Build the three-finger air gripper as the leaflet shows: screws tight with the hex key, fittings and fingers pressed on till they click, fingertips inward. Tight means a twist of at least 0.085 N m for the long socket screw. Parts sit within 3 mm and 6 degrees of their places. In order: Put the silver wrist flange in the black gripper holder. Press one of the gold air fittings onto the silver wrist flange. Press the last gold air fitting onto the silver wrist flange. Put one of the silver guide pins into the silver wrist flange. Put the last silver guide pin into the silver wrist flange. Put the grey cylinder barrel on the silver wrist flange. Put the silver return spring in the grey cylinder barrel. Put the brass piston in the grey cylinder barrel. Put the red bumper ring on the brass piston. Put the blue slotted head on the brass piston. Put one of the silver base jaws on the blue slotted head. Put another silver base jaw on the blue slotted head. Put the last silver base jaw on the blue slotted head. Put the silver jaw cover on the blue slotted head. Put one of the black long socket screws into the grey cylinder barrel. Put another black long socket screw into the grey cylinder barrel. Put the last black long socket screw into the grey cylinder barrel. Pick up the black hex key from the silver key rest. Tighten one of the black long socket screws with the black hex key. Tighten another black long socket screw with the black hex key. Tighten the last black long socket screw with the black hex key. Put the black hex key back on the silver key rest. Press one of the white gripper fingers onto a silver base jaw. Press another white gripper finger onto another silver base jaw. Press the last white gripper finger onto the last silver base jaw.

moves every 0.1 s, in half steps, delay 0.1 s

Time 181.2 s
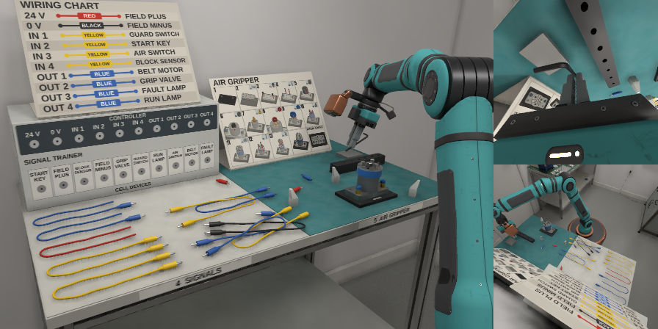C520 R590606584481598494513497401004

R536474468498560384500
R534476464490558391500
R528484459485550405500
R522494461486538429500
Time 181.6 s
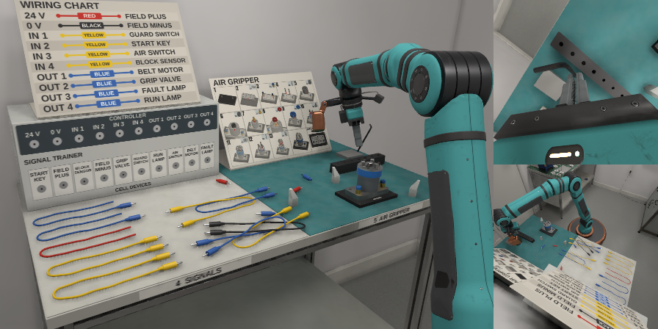C520 R596603579539591490479498402004

R514508471490522457500
R507514482
hold
R502504496
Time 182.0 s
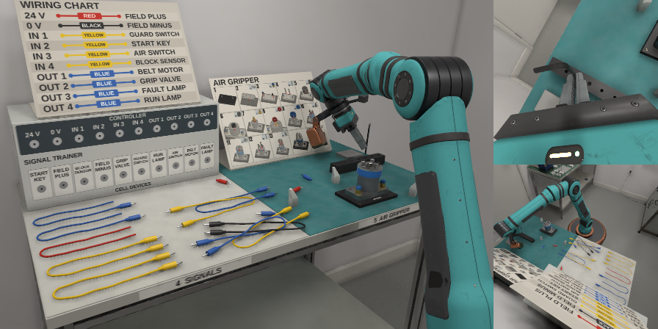C520 R598604575558579480466500406004

hold
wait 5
R502498498
hold
hold
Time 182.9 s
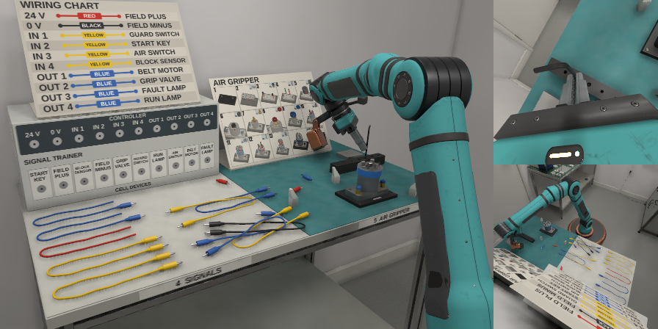C520 R598605575558579479466500406004

R500504500
R500508500500500502500
R498512500
R500510498
R500510498
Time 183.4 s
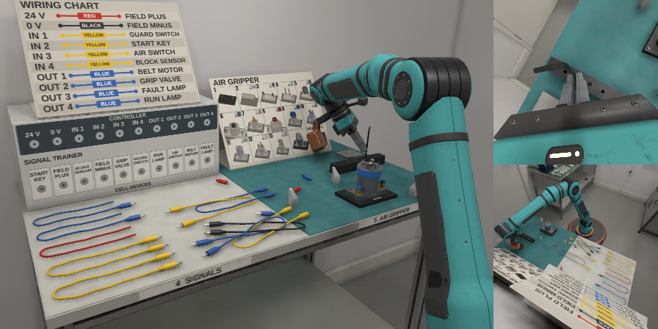C520 R598606575558579479466500406004

R500508498
R500506498
hold
hold
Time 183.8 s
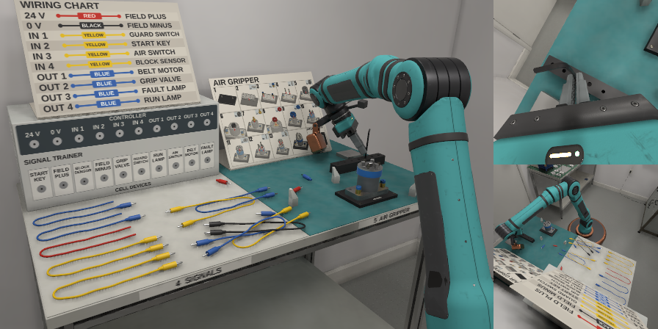C520 R598608575558579479466500406004

hold
R500502500
R500508500
R500510500
R500510498500500500519
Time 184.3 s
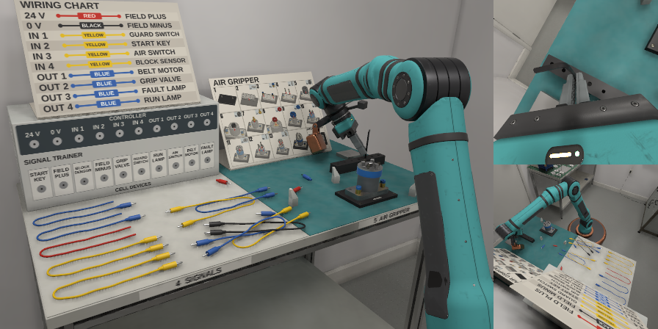C520 R598609575558579479466500406004

hold
hold
R500500498
hold
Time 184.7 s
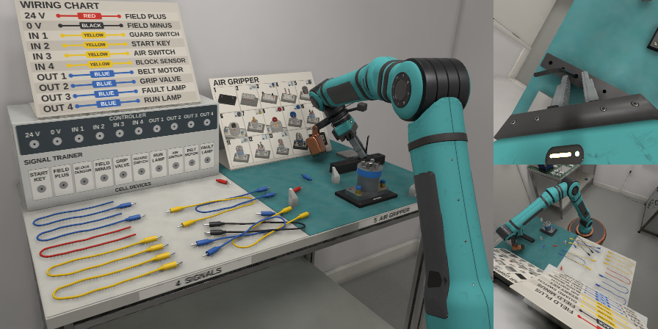C520 R598610575558579479466500406023

hold
R488488503
R476474509
R463444512
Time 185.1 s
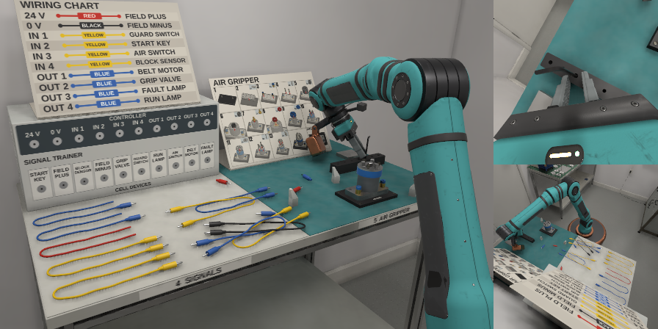C520 R596609576558579479466499406023

R463420514502496504500
R477414515503472514500
R495424516507446528500
R509444514504416544500
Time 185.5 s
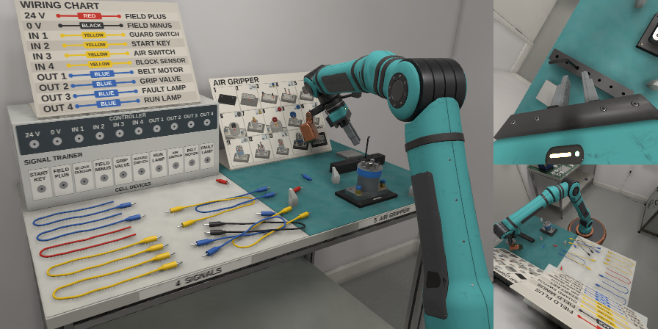C520 R592597578554583486477499403023

R513458511501398554500
R518468509493388560500
R520472503485386559500
R520474499475386557500
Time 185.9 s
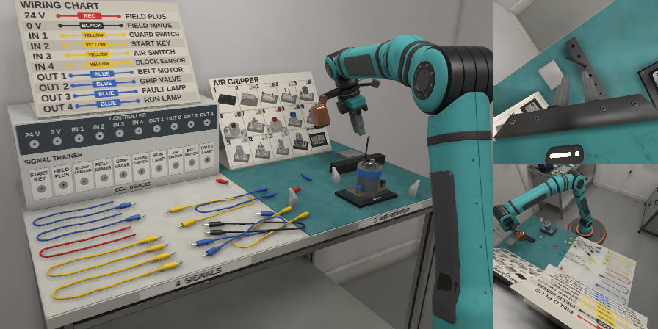C520 R595592580527596507535497407023

R518478495469388552500
R520482491464394544500
R525488487462402536500
R523500487471430523500
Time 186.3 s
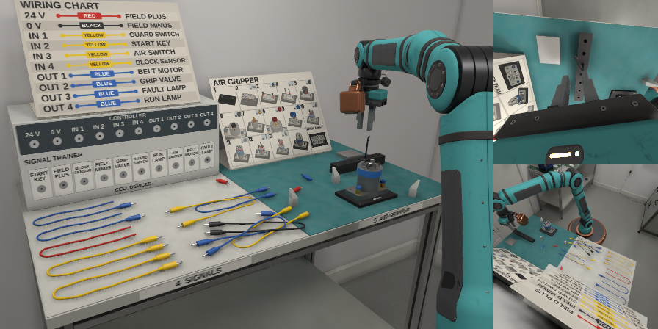C520 R597589580501600499579498439023

R519514487481460513500
R509516488
R504510492
hold
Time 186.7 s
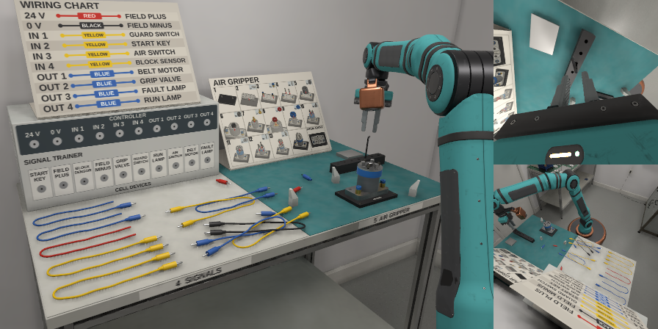C520 R600591578495599487592499460023

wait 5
R498498498
hold
hold
R496506496502498500500
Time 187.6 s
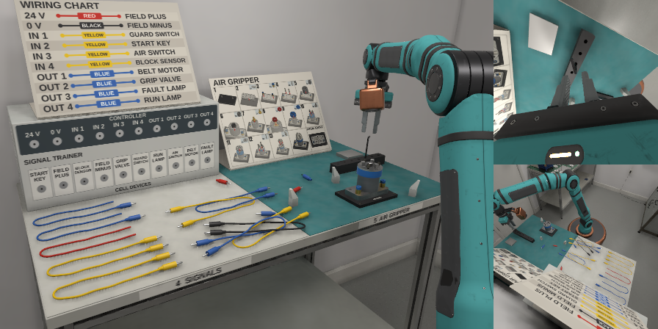C520 R600591578495599487591499460023

R496518494
R496532492
R496542492
R496542492
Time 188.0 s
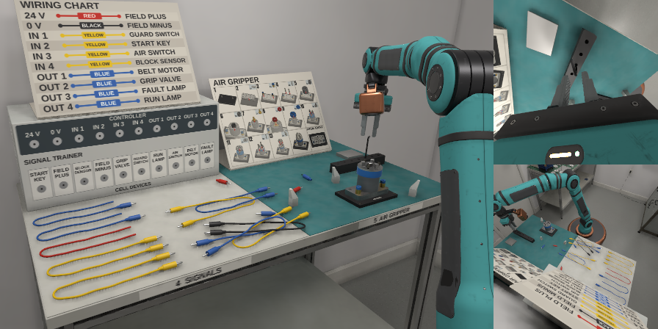C520 R600596577495599488592500460023

R498536492
R498522494
R500512496500500500477
hold
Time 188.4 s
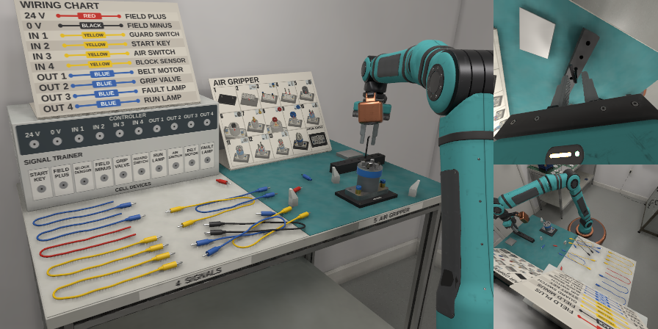C520 R600601576495599488592500460020

hold
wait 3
R500484500
R500468502
R502448502
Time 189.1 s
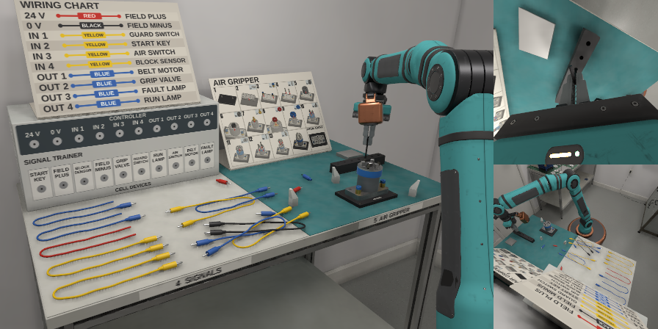C520 R600600577495599488592500460004

R502440502
R502450500
hold
hold
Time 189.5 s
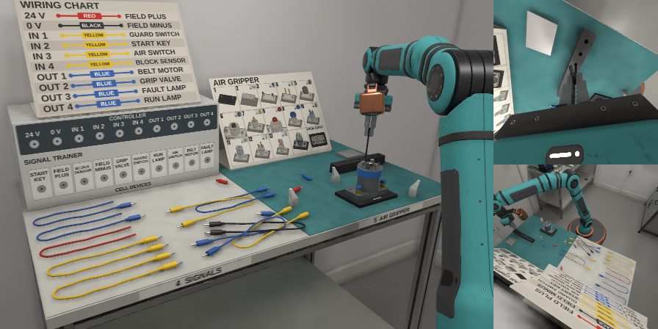C520 R600592577495599488592500460004

hold
hold
R493478482
R486458461502498500500
